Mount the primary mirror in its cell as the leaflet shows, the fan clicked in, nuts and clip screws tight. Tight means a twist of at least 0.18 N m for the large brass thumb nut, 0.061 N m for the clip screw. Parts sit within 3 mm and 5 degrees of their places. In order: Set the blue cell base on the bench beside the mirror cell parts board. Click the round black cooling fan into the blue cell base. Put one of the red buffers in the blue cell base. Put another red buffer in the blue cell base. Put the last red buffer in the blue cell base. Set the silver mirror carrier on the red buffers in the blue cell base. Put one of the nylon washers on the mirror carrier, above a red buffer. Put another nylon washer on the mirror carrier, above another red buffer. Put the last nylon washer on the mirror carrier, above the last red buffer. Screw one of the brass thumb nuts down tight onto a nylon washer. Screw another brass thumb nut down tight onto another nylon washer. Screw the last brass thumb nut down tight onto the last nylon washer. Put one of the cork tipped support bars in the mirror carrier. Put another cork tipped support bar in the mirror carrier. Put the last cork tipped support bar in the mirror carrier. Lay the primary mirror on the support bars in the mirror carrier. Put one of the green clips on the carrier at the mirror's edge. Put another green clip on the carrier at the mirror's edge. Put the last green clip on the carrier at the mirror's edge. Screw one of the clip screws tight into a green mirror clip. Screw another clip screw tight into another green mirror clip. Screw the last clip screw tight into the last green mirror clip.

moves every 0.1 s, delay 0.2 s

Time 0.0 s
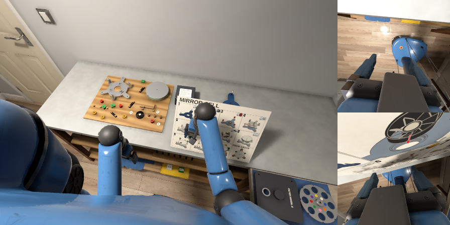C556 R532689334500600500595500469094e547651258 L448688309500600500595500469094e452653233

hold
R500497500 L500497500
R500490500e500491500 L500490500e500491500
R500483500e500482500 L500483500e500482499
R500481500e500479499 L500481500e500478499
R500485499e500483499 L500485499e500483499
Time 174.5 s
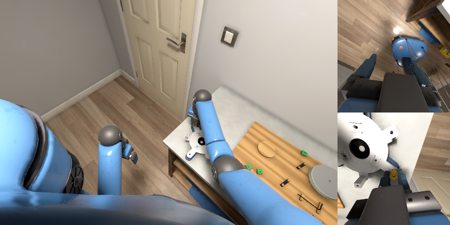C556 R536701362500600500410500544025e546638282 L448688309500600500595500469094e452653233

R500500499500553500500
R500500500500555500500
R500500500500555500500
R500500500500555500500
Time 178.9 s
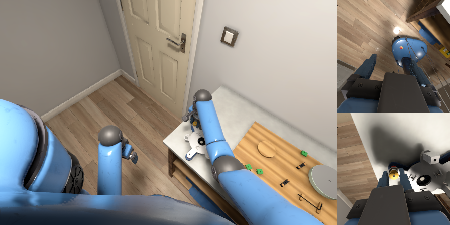C556 R536701361500600500579500439032e546638282 L448688309500600500595500469094e452653233

R500500500500445500500
R500500500500445499500
R500499499500445499500
R500499499500444500500
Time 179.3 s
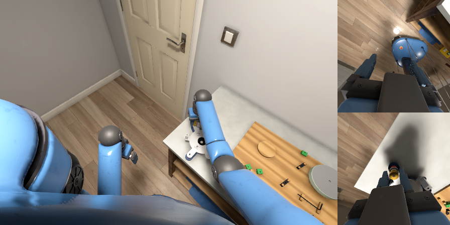C556 R536701362500600500598500519032e546638283 L448688309500600500595500469094e452653233

R500500500500444500500
R500500500500445500500
R500500500500445500500
R500500500500445500500
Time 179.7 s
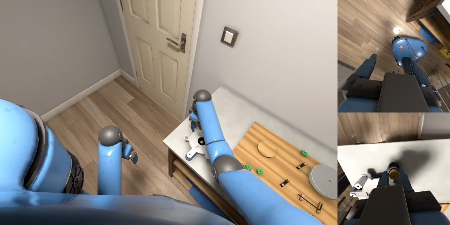C556 R536701361500600500541500591032e546638282 L448688309500600500595500469094e452653233

R500500500500445500500
R500499500500445500500
R500499500500445500500
R500500500500445500500
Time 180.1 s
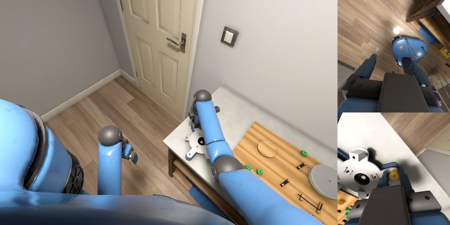C556 R536701361500600500459500591032e546638282 L448688309500600500595500469094e452653233

R500500500500449500468
R500500500500468500500
hold
hold
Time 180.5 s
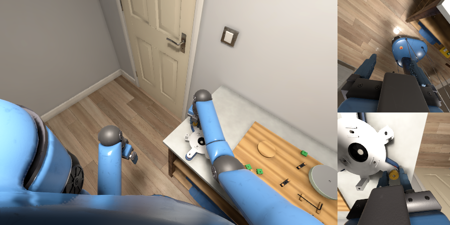C556 R536701362500600500410500544032e546638283 L448688309500600500595500469094e452653233

hold
hold
R500499500501504500500
R500499500501523500500
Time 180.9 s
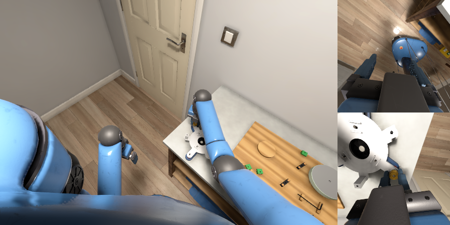C556 R536701362500600500410500543025e546638283 L448688309500600500595500469094e452653233

R500499500500544500500
R500499500500553500500
R500499500500555500500
R500499500500555500500
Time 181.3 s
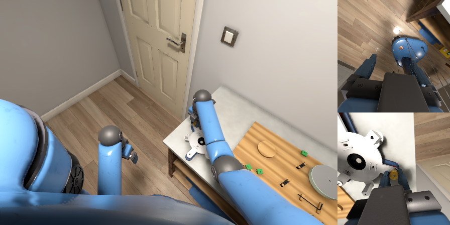C556 R536701362500600500438500578025e546638282 L448688309500600500595500469094e452653233

R500499500500555500500
R500500500500555500500
R500500500501555500500
R500500500501556500500
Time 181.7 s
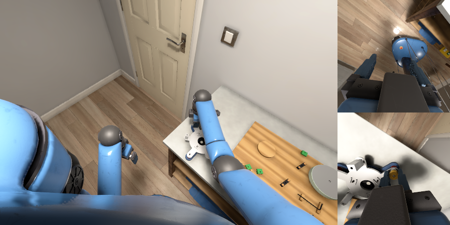C556 R536701362500600500527500596025e546638283 L448688309500600500595500469094e452653233

R500500500500556500500
R500500500500555500500
R500500500500555500500
R500500500500555500500
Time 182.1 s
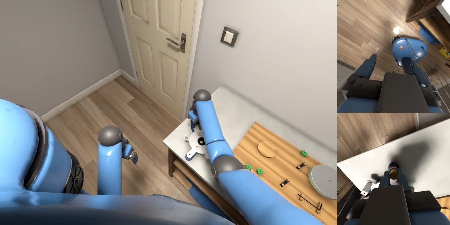C556 R536701362500600500590500543025e546638283 L448688309500600500595500469094e452653233

R500500500500555500500
R500500500500555500500
R500500500500555500500
R500500500500555500500
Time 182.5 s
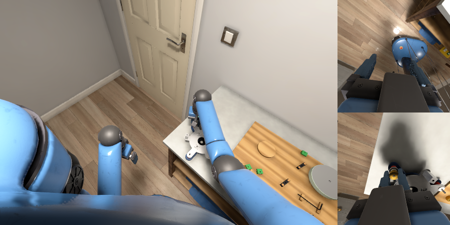C556 R536701362500600500592500461025e546638283 L448688309500600500595500469094e452653233

R500500500500556500500
R500500500500556500500
R500500500500555500500
R500500500500555500500
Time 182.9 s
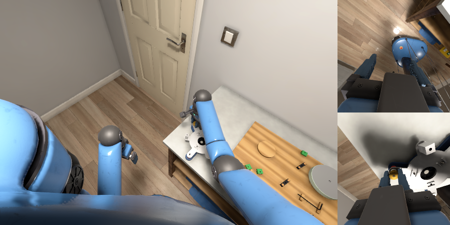C556 R536701362500600500541500409025e546638283 L448688309500600500595500469094e452653233

R500500500500555500500
R500500500500555500500
R500500500500555500500
R500500500500555500500
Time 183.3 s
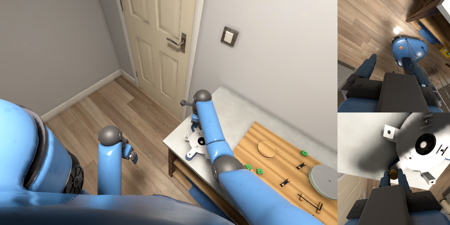C556 R536701362500600500459500409025e546638283 L448688309500600500595500469094e452653233

R500500500500551500515
R500500500500532500507
hold
hold
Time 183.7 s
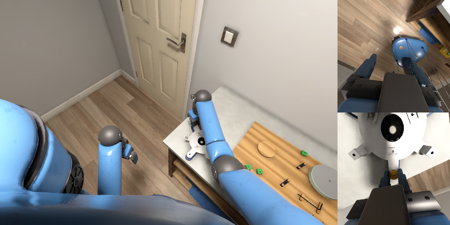C556 R536701362500600500407500463025e546638282 L448688309500600500595500469094e452653233

R500500500500500500500
hold
hold
hold
R500499499500476500500
